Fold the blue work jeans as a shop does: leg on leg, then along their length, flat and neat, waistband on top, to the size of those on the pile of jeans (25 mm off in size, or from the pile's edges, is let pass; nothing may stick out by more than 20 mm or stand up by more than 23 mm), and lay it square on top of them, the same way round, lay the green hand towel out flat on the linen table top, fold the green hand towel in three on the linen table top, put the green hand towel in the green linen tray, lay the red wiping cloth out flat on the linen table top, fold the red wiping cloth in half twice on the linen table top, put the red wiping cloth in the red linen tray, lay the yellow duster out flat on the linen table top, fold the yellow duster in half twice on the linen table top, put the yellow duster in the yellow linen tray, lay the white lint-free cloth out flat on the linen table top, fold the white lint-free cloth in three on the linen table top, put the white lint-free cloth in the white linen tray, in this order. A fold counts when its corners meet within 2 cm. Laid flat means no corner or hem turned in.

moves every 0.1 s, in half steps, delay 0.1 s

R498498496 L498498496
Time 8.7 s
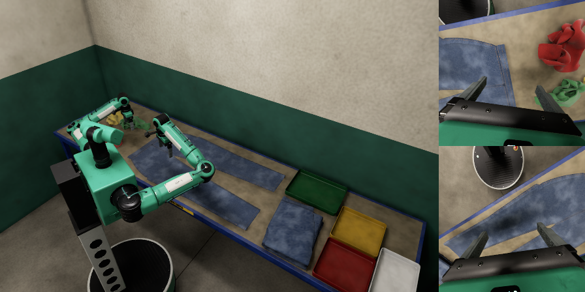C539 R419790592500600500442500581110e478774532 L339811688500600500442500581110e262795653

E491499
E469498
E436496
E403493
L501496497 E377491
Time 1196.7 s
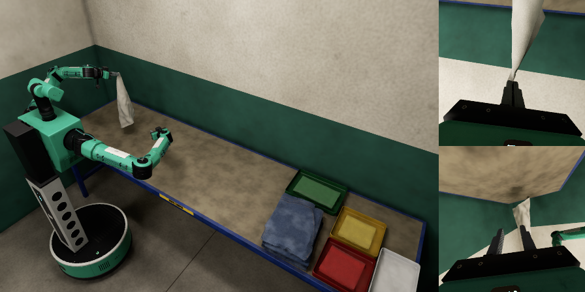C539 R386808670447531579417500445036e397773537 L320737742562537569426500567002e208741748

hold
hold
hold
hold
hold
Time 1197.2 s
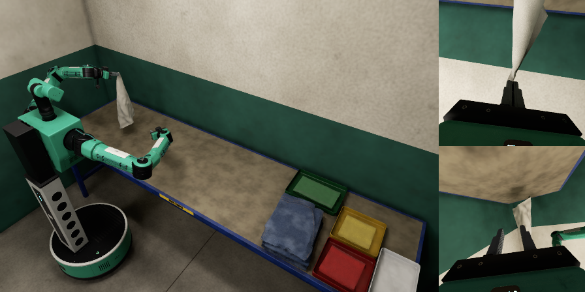C539 R386808670447531579417500445036e397773537 L320737742562537569426500567002e208741748

hold
hold
hold
hold
hold
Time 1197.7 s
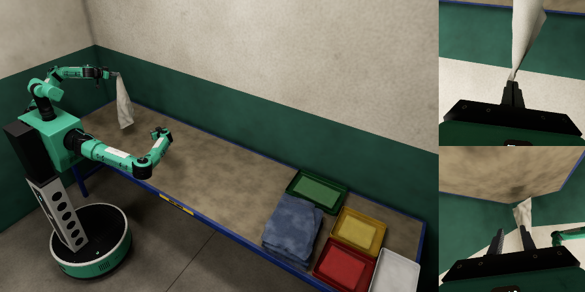C539 R386808670447531579417500445036e397773537 L320737742562537569426500567002e208741748

hold
hold
hold
hold
hold
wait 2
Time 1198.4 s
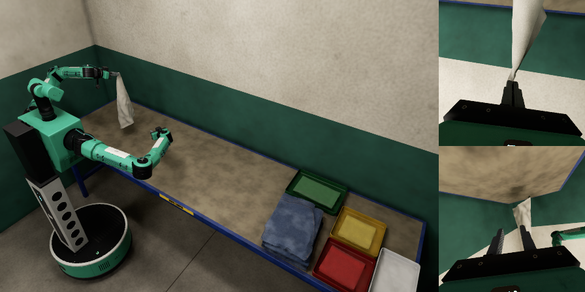C539 R386808670447531579417500445036e397773537 L320737742562537569426500567002e208741748

hold
hold
hold
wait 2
L496498498500506500500
L495496496500512500500
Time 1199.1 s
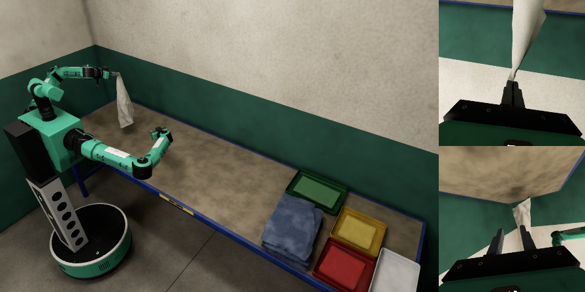C539 R386808670447531579417500445036e397773537 L320737742562537569426500567002e208741748

L495496496498518501500
L497496495498522501500
L497496495498524501500
L495496493500526503500
L495494493500526503500e470510502
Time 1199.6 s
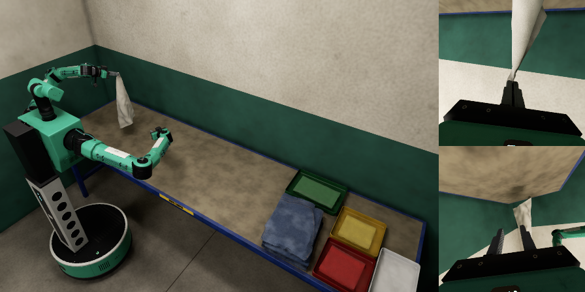C539 R386808670447531579417500445036e397773537 L320737741573539557438500579002e201745749

L495494493498524501500
L495496493498524501500
L495496493500524503500
L495494493500526503500
L495496493498526501500
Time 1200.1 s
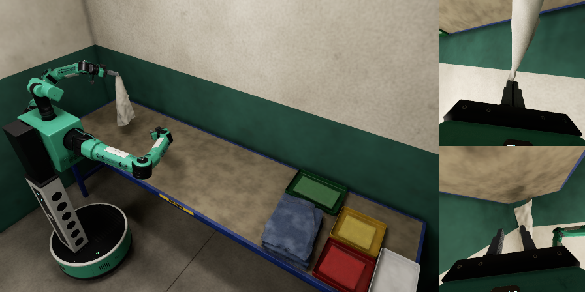C539 R386808670447531579417500445036e397772537 L320736740583541539458499591002e194747749

L495496493498524501500
L494496492500524503500
L494494492500524503500
L494494492498524501500
L495496493498524501500
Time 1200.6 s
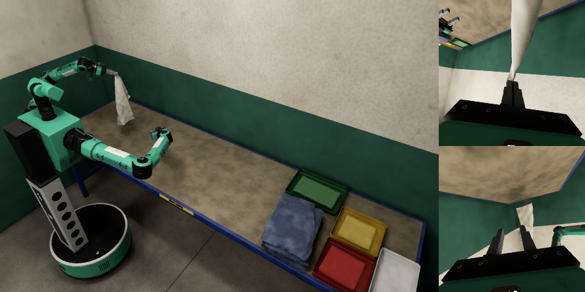C539 R386808670447531579417500445036e397772537 L320735738588543518480499598002e190751750

L494496492500526503500e496508501
L494494492500526503500
L493494490500524503500
L494496492500524503500
L494498492498524501500
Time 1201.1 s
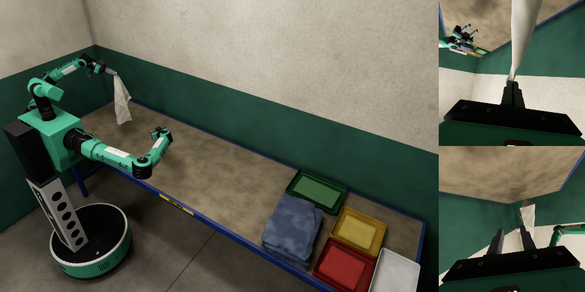C539 R386808670447531579417500445036e397772537 L319734736589546498503500600002e189754750

L495496489501524502500
L495496489501524502500
L495494486502524503500
L495494486502524503500
L496494488502524503500
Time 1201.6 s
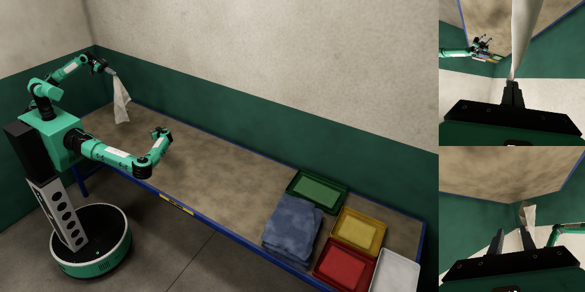C539 R386808670447531579417500445036e397772537 L318734733585548478525500597002e193757751

L496496488502524503500
L495494486502524503500
L495494486502524503500
L495494486504524502500e529496499
Re502500503 L497496485504524502500e530494501
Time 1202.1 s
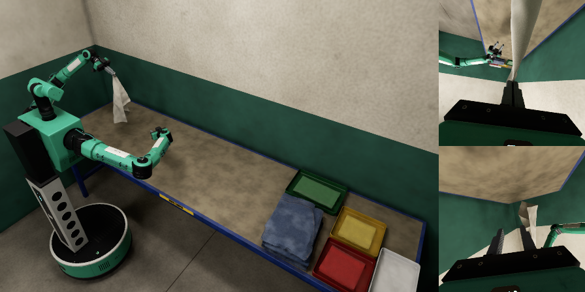C539 R386808670447531579417500445036e397772537 L318732730577551461546499589002e200759751

L497496485502524503500
L497496485502524503500
L495498489503524505500
L496494488503524505500
L496494488504524502500
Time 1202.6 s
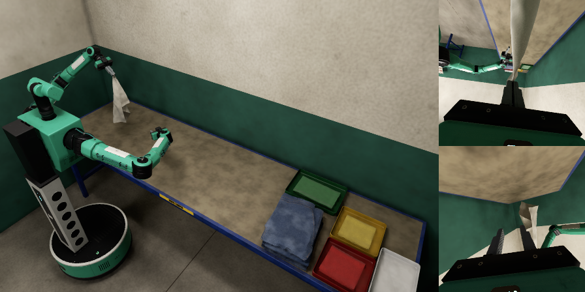C539 R386808670447531579417500445036e397772537 L318732727564555446565498576002e208758751

L495496486504524502500
L494496487502524503500
L495494489502524503500
L496494488502524503500
L494496487502524503500
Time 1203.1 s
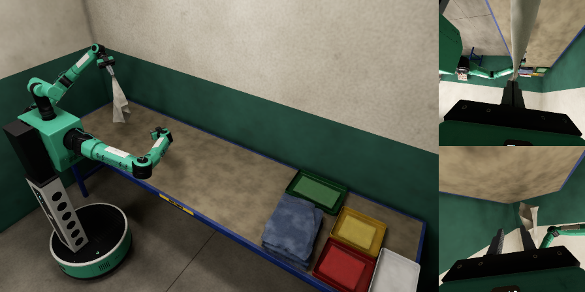C539 R386808670447531579417500445036e397772537 L318731724549558435581498559002e218756750

L494496487502524503500e533486492
L495496489504524502500
L494496492504518502500
L495496493501514502500
hold
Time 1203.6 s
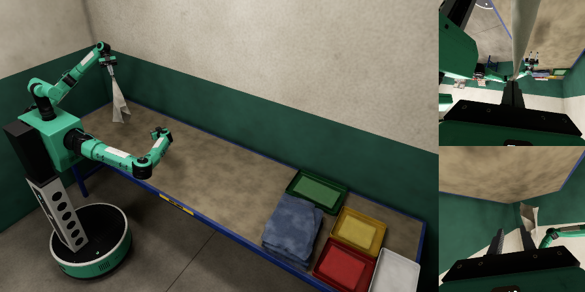C539 R386808670447531579417500445036e397772537 L317730721533561428591500541002e226753748

L494498499500502500500
hold
hold
hold
hold
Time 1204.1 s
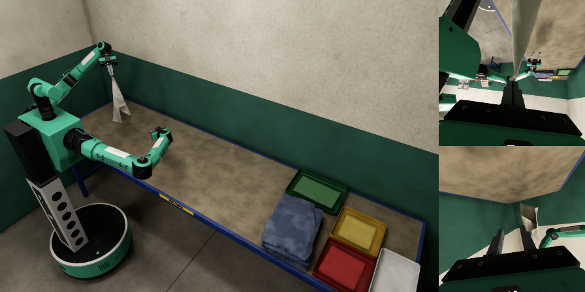C539 R386808670447531579417500445036e397772537 L317730721530561427592500538002e227753748

hold
hold
hold
hold
hold
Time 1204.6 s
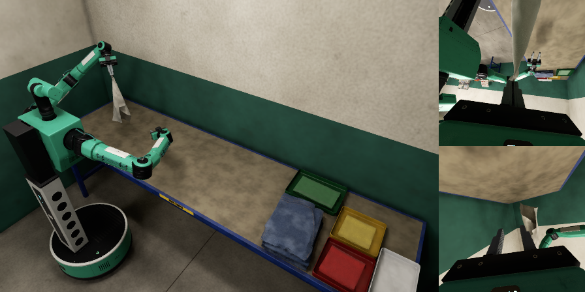C539 R386808670447531579417500445036e397772537 L317730721530561427592500538002e227753748

hold
hold
hold
hold
hold
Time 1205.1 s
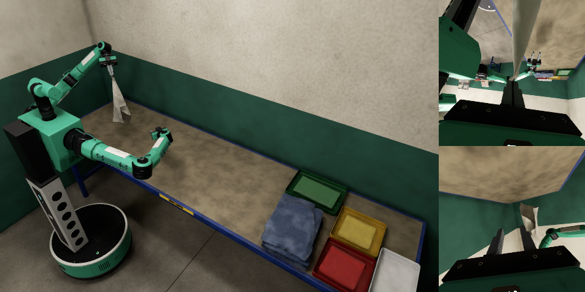C539 R386808670447531579417500445036e397772537 L317730721530561427592500538002e227753748

hold
hold
hold
hold
hold
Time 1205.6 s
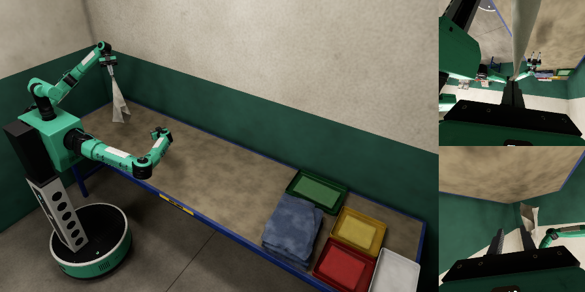C539 R386808670447531579417500445036e397772537 L317730721530561427592500538002e227753748

hold
R484500509502498499500
R469500519503494500500
R455502529501490502500
R448502534501488502500
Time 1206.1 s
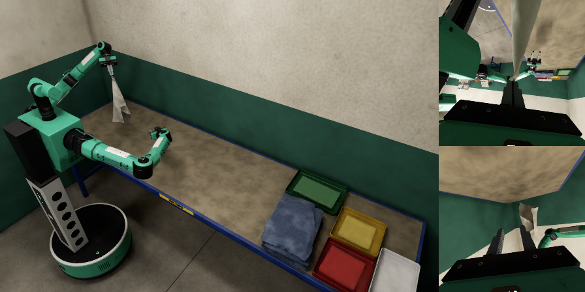C539 R383808672446530578418500443036e397773539 L317730721530561427592500538002e227753748

R443504537503488500500e519512548
R445504536503490500500e517516549 L496498498
R445502536501488502500e513530550
R446504535502488503500e510540549
R445508536502488503500e508544550
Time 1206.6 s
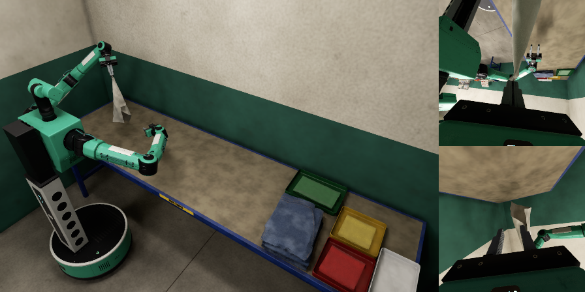C539 R369809682437528572425500434036e401778550 L317730721530561427592500538002e227753748

R443508537501488502503e506550554
R445504536503488500500
R442504536504488502496
R445504536504490502500e500540556
R445504536501490502500e498540557
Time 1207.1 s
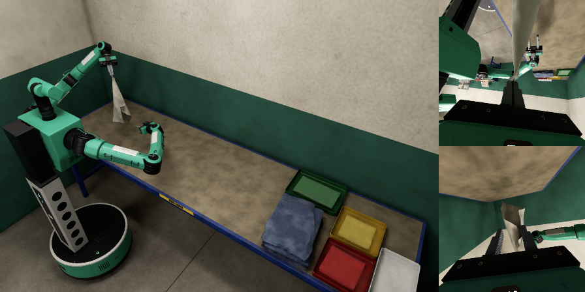C539 R354812692428525565433500426035e403789564 L317730721530561427592500538002e227753748

R444506534501488502500e498532560
R444506534503488500500e497524563
R444508534501488502500e496524561
R444512532501490502496e494524561
R446514531501490502500e491522557
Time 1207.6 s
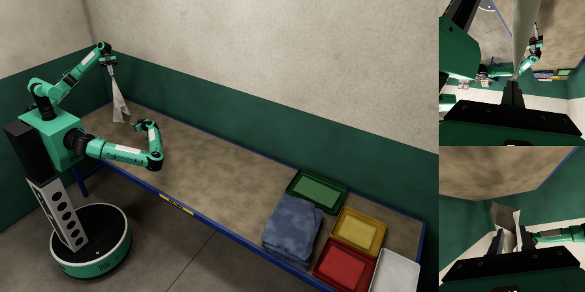C539 R340814702421523557441500419035e402797579 L317730721530561427592500538002e227753748

R445514529501490502500e490522558
R445514529501490502500e487522558
R445514529500492500496
R445512529
R447512529
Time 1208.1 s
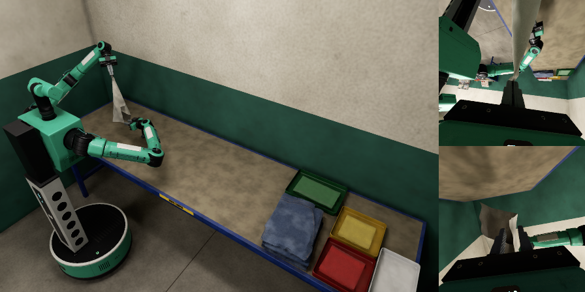C539 R325818710416521550449500414027e399802594 L317730721530561427592500538002e227753748

R456508524
R468504517e492504530
R483502507e495500518
R494500502502500499503e499502508
Re500502503
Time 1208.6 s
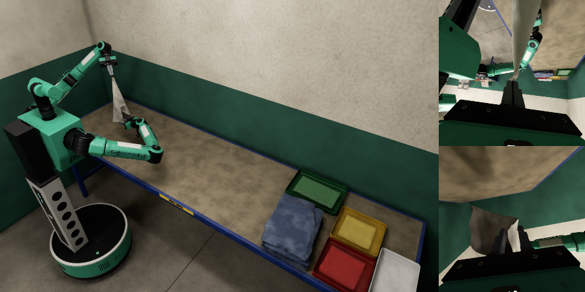C539 R315821716416521550449500414027e397804603 L317730721530561427592500538002e227753748

R499498498500500500496
hold
hold
R499498498500500500491
hold
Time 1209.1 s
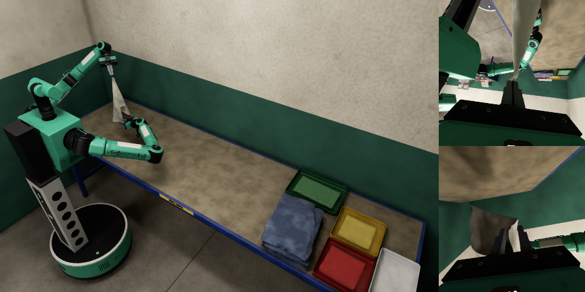C539 R315821716416521550449500414026e397804603 L317730721530561427592500538002e227753748

R499498498500500500492
hold
R498498497500500500492
hold
hold
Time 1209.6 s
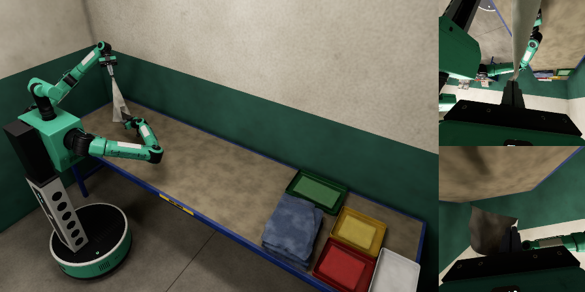C539 R315821716416521550449500414002e397804603 L317730721530561427592500538002e227753748

hold
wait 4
R508484497497502495500 L487506506499494498500
R517468496493506490500 L474514516498488497500
R523454494490508485500 L461522525494482495500
R527444493487508482500e526408499 L453526530492480496500
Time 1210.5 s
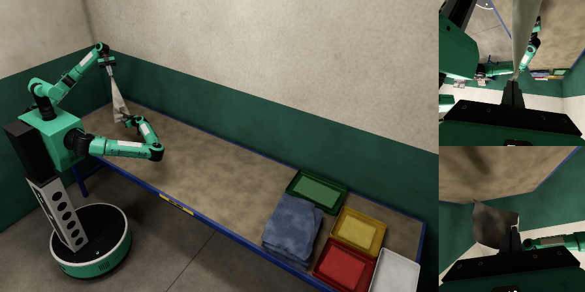C539 R318816716418527551447499415002e399799602 L314732723536560428590499544002e223755749

R533440492486508480500e523398498 L451528534491478494500
R535442490485510481500 L452528533493476493500
R535442490485510481500 L454528532494476495500
R535440490486510480500 L454528532494478495500e418530498
R535442490486510480500 L454530532494478495500
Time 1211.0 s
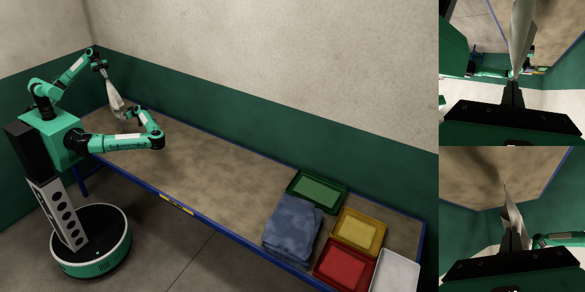C539 R328801714429547553439498421002e404774600 L301740732554552434578498562002e202767752

R534442489485510481500e499422496 L454528532492478496500
R534440489485510481500e496424498 L455528534491476494500
R533440492485510481500e493430500 L459532531493476493500
R529440497485510481500 L467538526494476495500
R524436503483510480500 L478540518494476495500
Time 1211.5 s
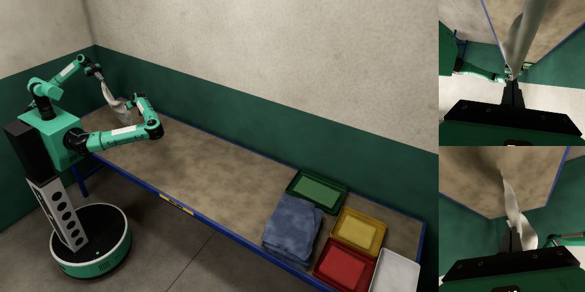C539 R337785712444565551432499427002e404754598 L290749742570544444562499578002e179774748

R514436510482514481500 L491546509495478493500
R508438514480516485500e471428539 L502552499497478492500
R502440520478516486500e464426547 L511556492498478494500
R497438524478516486500 L520558486498478494500
R496438525478518486500 L523558481498478494500
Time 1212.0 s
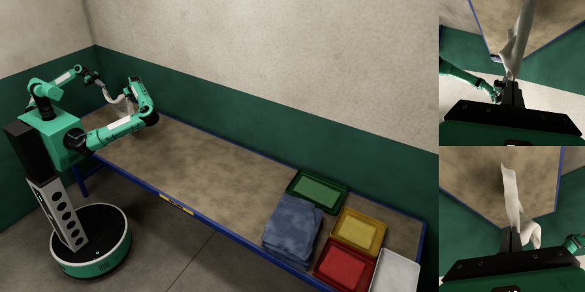C539 R340769716462581543423497437002e398735605 L290763743583538459545499589002e164781743

R498438526480518485500 L523562481497476492500
R497440524480516485500 L523560481497478492500e478512486
R496438522478516486500 L525560483498478494500
R496438522478518486500e436444555 L525558483498478494500
R497438524480518485500e430446556 L525560483498476494500
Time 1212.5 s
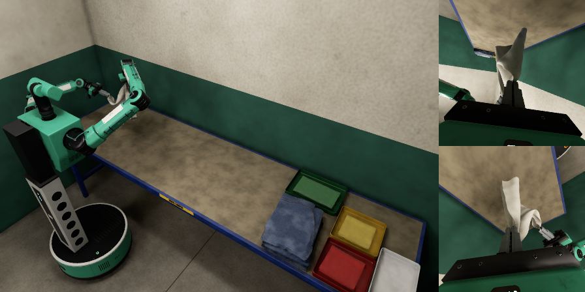C539 R339752723479593530413496450002e385718619 L297780739592532476525499597002e157786739

R497436524480516485500e426454559 L523560484498476494500
R499440523480516485500e426464559 L521556485498478494500
R499450516484514487500e435474550 L517546486499482496500
R500466510489510491500e452484536 L512532489499488496500
R501480502495506496500 L509516491499494498500
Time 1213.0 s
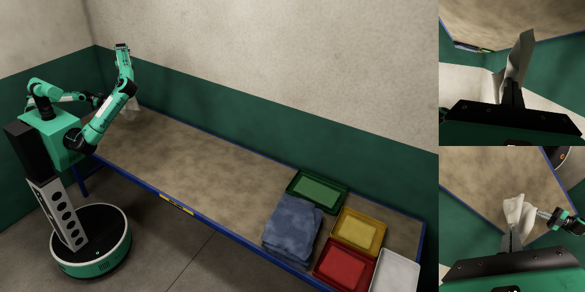C539 R338738730494599514407500463002e366706633 L302795736596526494506500600002e156788737

L504504495
R502498496
hold
hold
hold
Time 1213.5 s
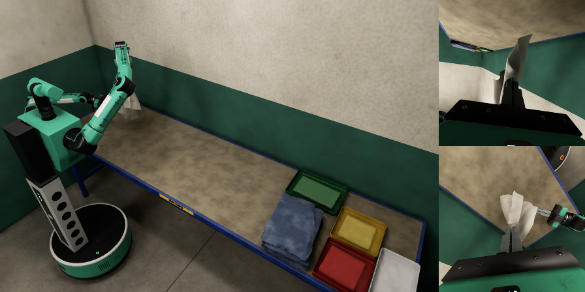C539 R338736730495599513406500465002e363705635 L303796735597526495505501600002e157790737

R502498496 L502498496
R504500495
hold
hold
hold
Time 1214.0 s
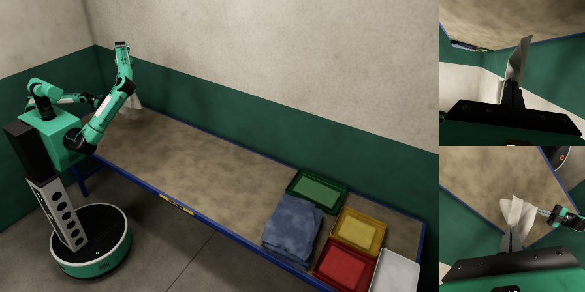C539 R339737730495599513406500465002e363705635 L303796735597526495505501600002e157790737

L502498496500500500514
L504498495500500500509
hold
L502500496500500500505
L502498496
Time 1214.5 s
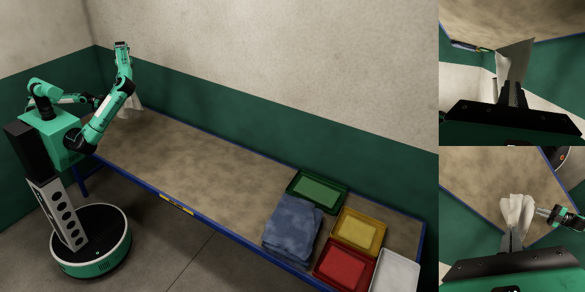C539 R339737730495599513406500465002e363705635 L303796735597526495505501600011e158790738

L500498497502500499507
L484500499
L468504500500500500507
L460504501500498497500
L460502499
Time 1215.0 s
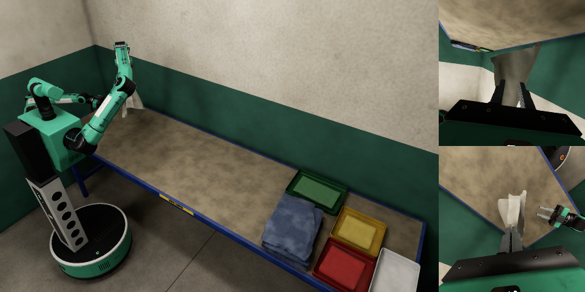C539 R339737730495599513406500465002e363705635 L299797736597525495505501600030e154789736

L464498491500496497500
R502498496 L470496485500494497500
L472496481500492497500
L472494481500490497500
L469494480499490496500
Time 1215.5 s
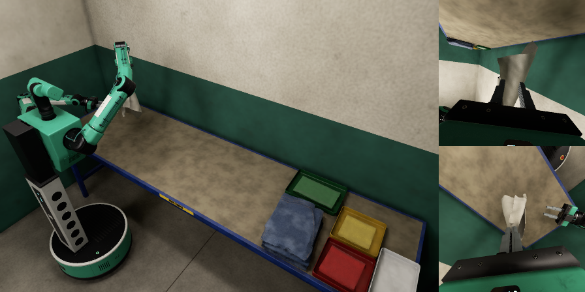C539 R339736730495599513406500465002e363705635 L290797733597522501499500600030e144785730

L470494482500492497500
L482496485
L495496493500498500500
L502498496
hold
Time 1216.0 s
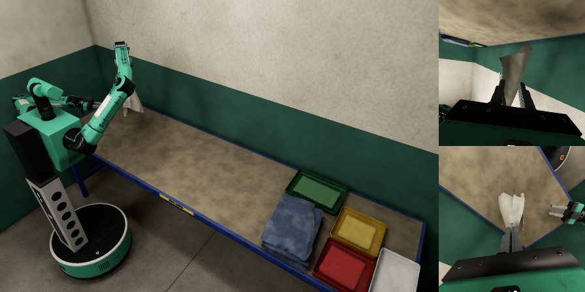C539 R339736730495599513406500465002e363705635 L285796731598521506494500600030e138785725

hold
hold
hold
hold
hold
